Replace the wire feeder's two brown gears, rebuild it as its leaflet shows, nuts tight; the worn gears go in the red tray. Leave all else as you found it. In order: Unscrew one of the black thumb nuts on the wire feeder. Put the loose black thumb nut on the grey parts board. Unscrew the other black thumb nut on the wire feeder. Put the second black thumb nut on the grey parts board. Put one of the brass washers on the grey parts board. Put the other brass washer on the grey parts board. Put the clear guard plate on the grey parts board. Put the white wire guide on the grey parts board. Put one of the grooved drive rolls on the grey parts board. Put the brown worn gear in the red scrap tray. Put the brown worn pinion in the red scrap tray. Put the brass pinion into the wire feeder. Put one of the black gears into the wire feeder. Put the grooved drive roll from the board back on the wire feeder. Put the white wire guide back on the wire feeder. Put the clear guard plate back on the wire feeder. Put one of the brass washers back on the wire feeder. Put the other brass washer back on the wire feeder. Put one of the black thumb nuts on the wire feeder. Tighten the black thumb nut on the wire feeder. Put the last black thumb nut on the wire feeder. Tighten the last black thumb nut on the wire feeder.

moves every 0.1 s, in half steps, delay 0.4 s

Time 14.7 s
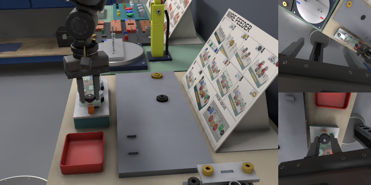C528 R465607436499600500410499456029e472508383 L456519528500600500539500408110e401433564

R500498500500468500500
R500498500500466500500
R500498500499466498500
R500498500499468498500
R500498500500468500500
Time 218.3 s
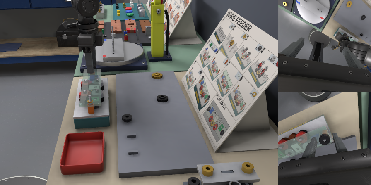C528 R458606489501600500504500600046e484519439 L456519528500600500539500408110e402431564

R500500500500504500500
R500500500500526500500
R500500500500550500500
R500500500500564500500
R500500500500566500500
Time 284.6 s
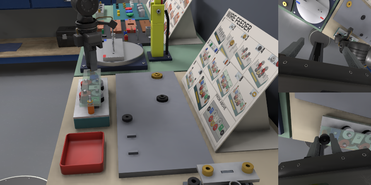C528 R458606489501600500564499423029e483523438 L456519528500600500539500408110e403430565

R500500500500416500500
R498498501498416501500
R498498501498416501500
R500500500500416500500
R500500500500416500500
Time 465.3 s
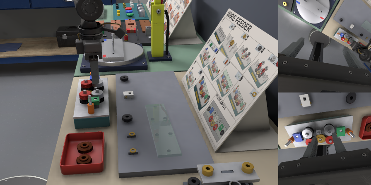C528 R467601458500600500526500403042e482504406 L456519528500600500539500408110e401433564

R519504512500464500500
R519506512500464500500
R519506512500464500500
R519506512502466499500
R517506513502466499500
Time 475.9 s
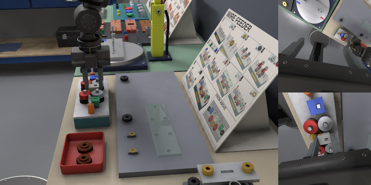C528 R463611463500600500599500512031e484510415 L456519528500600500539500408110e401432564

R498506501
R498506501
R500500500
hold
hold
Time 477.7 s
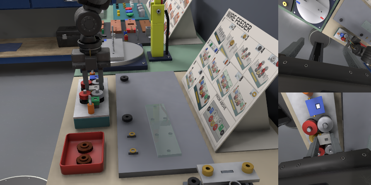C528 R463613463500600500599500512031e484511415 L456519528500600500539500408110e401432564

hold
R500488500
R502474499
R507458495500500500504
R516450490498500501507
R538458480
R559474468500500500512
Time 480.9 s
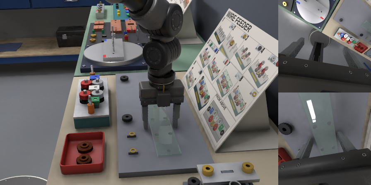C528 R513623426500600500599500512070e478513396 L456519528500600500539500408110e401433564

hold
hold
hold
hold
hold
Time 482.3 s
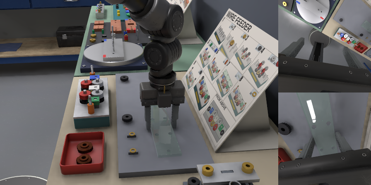C528 R514623426500600500599500512058e478513396 L456519528500600500539500408110e401433564

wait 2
R498490501
R500478500
R501460502
R497446503
R486440514
R471446527
R463452534
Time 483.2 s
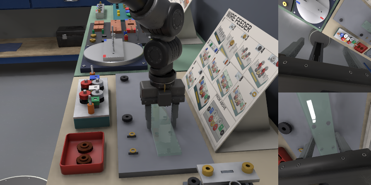C528 R514621426500600500599500512057e478511395 L456519528500600500539500408110e401433564

R462454537500500500500
R460462537
R454472538
R449482535
R445488537
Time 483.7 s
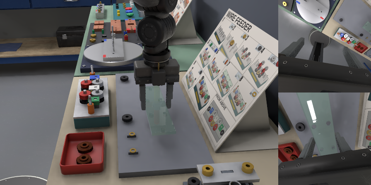C528 R508607431500600500599500512057e476503391 L456519528500600500539500408110e401433564

R443490537
R443490535
R443490537e508492516
R443490537
R443488537
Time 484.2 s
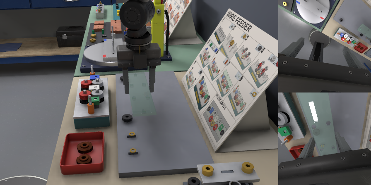C528 R496602441500600500599500512057e477501392 L456519528500600500539500408110e401433564

R441488538
R443488535
R443490535
R443494535
R443500535e516498550
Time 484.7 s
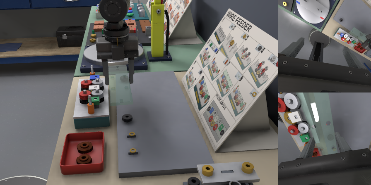C528 R481599450500600500599500512057e479500398 L456519528500600500539500408110e401432564

R444504533
R451508528
R468514518
R487518507
R497514499
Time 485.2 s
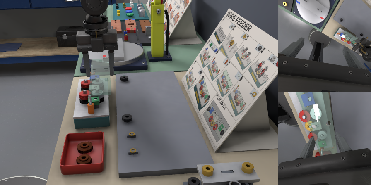C528 R467598459500600500599500512057e483500410 L456519528500600500539500408110e401432564

hold
hold
hold
R501498502
hold
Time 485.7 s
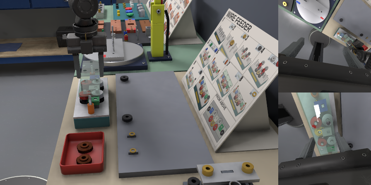C528 R461601462500600500599500512057e484504414 L456519528500600500539500408110e401432564

hold
hold
hold
hold
hold
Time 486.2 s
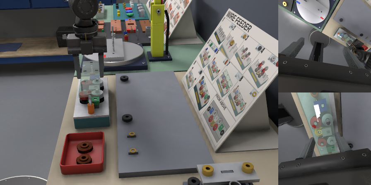C528 R461601462500600500599500512057e484504414 L456519528500600500539500408110e401432564

hold
R498502501
R498506501
R498508501
R500508500
R500508500
R500508500
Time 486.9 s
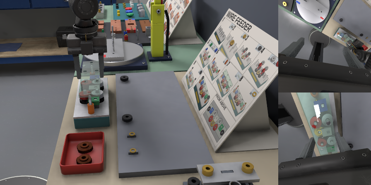C528 R461602462500600500599500512057e484504414 L456519528500600500539500408110e401432564

R500508500
R500508500
R498508501
R498506501
R500506500
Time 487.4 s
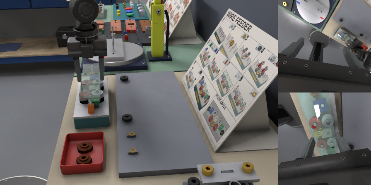C528 R461604462500600500599500512057e484506414 L456519528500600500539500408110e401432564

R500508500
R500508500
R500508500
R500508500
R498508501
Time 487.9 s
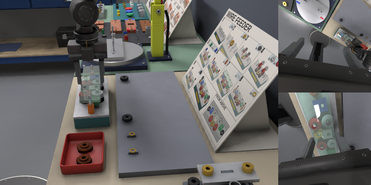C528 R461606462500600500599500512057e484508414 L456519528500600500539500408110e401432564

R498506501
R500504500
hold
hold
hold
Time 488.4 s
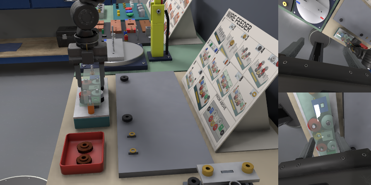C528 R461609462500600500599500512057e484510414 L456519528500600500539500408110e401432564

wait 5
R500502500500500500514
R500502500500500500511
hold
hold
hold
hold
R497490499
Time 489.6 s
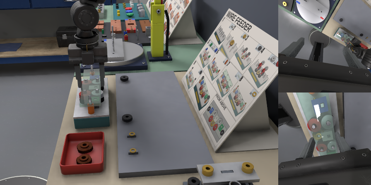C528 R461609462500600500599500512068e484510414 L456519528500600500539500408110e401432564

R499478498
R503464497500504500503
R507456491500508500495
R516462479500518500500
R525474468500528500494e489470457
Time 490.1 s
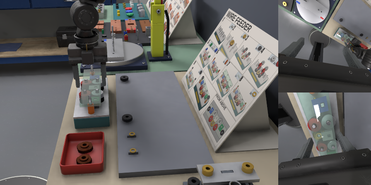C528 R461607462500600500599500512068e484509414 L456519528500600500539500408110e401432564

R531482461500534500496
R533488461500536500500
R529496462500536500494
R525504463500536500500
R524506466500534500500
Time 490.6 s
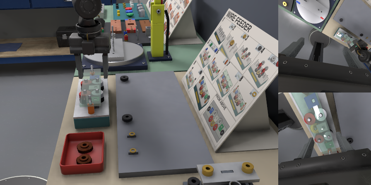C528 R466599456500600500600500493063e482501405 L456519528500600500539500408110e401432564

R525506468500534500494
R523506469500534500500
R522508467500534500494
R522508467498534501500
R523506464497536499497
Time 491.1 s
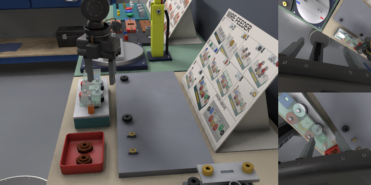C528 R473599447500600500593500463051e477501393 L456519528500600500539500408110e401432564

R523506464499536498500
R526506465500536500497
R524506466500534500500
R524506466500534500496
R524506466500534500500
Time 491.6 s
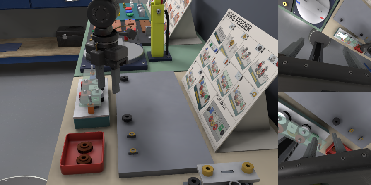C528 R479601438500600500577500436042e473503385 L456519528500600500539500408110e401432564

R524506466500536500497e487498481 Le500502500
R524506466499536498500
R524508466499534498497
R522512467500534500500
R523520464500536500500
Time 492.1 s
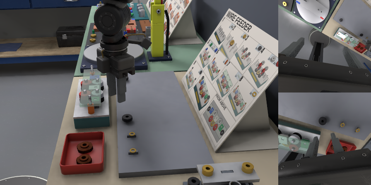C528 R485603429499600500553501415032e469504379 L456519528500600500539500408110e401432564

R523532464500534500500
R523544464500534500500
R518552472499526498500
R508554482499516498503
R502544493
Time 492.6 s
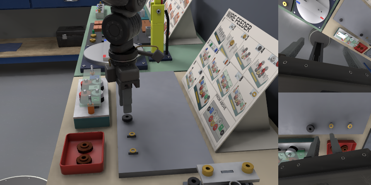C528 R491608420500600500524500403029e466506375 L456519528500600500539500408110e401432564

R499528498500502500496
R500514500
hold
hold
hold
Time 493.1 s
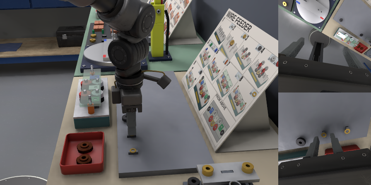C528 R494619416500600500511500401032e467512376 L456519528500600500539500408110e401432564

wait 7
R501500502500500500503
R501502502
R499504503
R499506503500500500495
R501506502
R501508502
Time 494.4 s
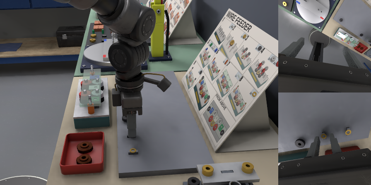C528 R494620416500600500511500401031e467512376 L456519528500600500539500408110e401432564

R501508502
R500508500
R500506500
R498506501
hold
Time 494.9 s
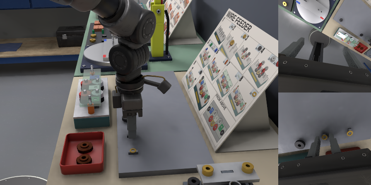C528 R494622417500600500511500401026e467513377 L456519528500600500539500408110e401432564

hold
R500500500
hold
hold
R500500500500500500497
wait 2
R498498501500500500497
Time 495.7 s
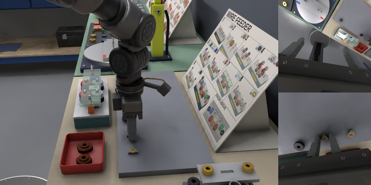C528 R494623417500600500511500401026e467514377 L456519528500600500539500408110e401432564

hold
R500500500500500500497
R500500500
R500500500500500500497
hold
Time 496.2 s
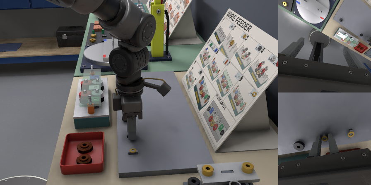C528 R494623417500600500511500401020e467514377 L456519528500600500539500408110e401432564

R500500500500500500497
hold
hold
hold
hold
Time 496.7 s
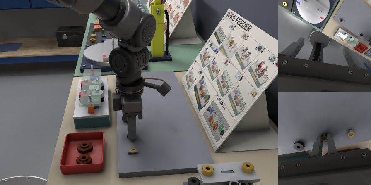C528 R494623416500600500511500401014e467514377 L456519528500600500539500408110e401432564

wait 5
R498490501
R498478501e498482494
R498460507
R495448517
R492444531
R488444538
R486446543
R484448546
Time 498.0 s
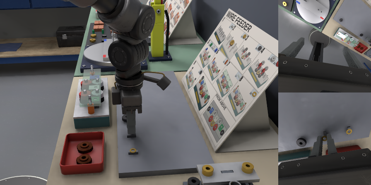C528 R493616418500600500511500401014e467510376 L456519528500600500539500408110e401433564

R480460552
R477474555
R472486559e526490542 Le500500500
R468494560
R465496563
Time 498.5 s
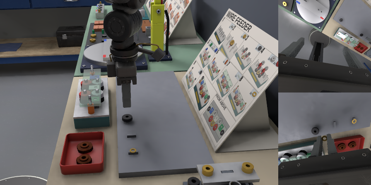C528 R490603429500600500511500401014e469505379 L456519528500600500539500408110e401433564

R465494563
R465494563
R465494563
R467494563e523496564
R468494565
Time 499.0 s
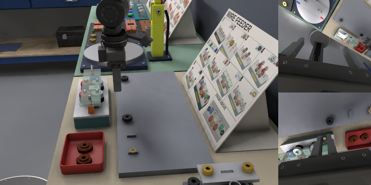C528 R482601445500600500511500401014e476504391 L456519528500600500539500408110e401433564

R468494565
R465496563
R465494563
R465492563
R465494561e510494577 Le500502500
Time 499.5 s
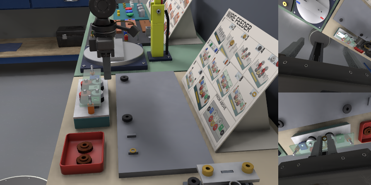C528 R473599461500600500511500401014e482503407 L456519528500600500539500408110e402432564

R466496561
R467498563
R467502563
R469510556
R475518543
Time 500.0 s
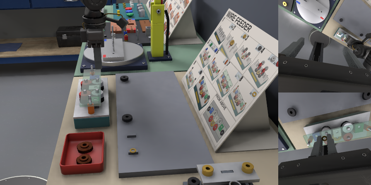C528 R465598477500600500511500401014e486503426 L456519528500600500539500408110e402432564

R485522524
R494522508
R499514498
hold
hold
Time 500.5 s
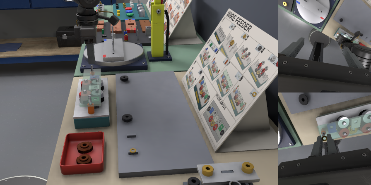C528 R458601489500600500511500401014e485507441 L456519528500600500539500408110e402432564

hold
hold
hold
hold
R500500500
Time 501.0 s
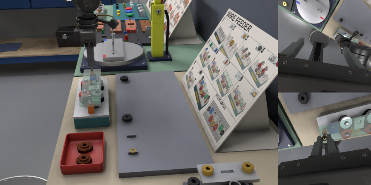C528 R458603489500600500511500401014e485508441 L456519528500600500539500408110e402432564

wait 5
R500502500
R500504500
R500506500
R501506502
R500506500
R498506501
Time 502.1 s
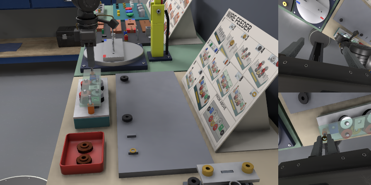C528 R458603489500600500511500401014e485509441 L456519528500600500539500408110e402432564

R500500500
hold
hold
hold
hold
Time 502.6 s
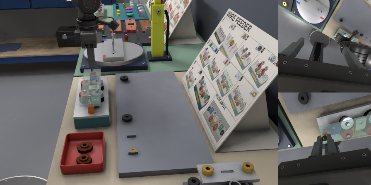C528 R458604489500600500511500401014e485509441 L456519528500600500539500408110e402432564

hold
hold
R498500501
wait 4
R499500498
hold
R499498498
R499498498
hold
hold
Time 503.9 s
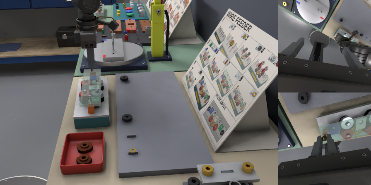C528 R458604489500600500511500401014e485509441 L456519528500600500539500408110e402432564

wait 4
R500500500
hold
hold
hold
R500502500
R500504500
R498506501
R500508500
R500508500
R500506500
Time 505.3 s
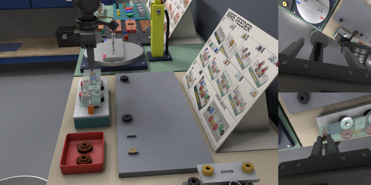C528 R458604489500600500511500401014e485510441 L456519528500600500539500408110e402432564

R500506500
R500506500
R500506500
R500506500
R500506500
